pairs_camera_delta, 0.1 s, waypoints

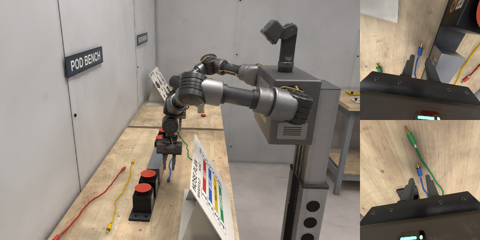R -20 53 1877, 0 95 33, 100 3 -7, 28. L -50 213 1392, -3 94 33, -100 -6 5, 28. Base. Camera 733, 0 -94 -33

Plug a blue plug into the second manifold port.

R: position x=-1 y=+7 z=+2 rotation rx=+0.0 ry=+0.5 rz=+0.2 | L: position x=+0 y=+14 z=+4 rotation rx=+0.0 ry=+0.0 rz=+0.1 | base forward=+0 left=+0 turn_left=+0.0
